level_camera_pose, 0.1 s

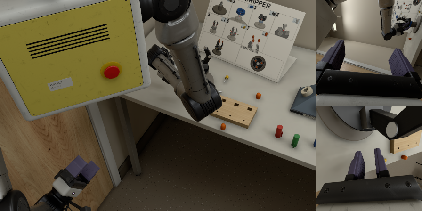R 11 1003 1049, 56 83 7, 78 -50 -38, 24. L -293 892 594, 69 -37 62, 10 90 42, 94. Base. Camera 1100, -6 73 68, 100 9 0
R503751512556583507578450462024 L427723398569463562510590542094 B500500500

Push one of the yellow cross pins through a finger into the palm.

R508751505542591505591458493024
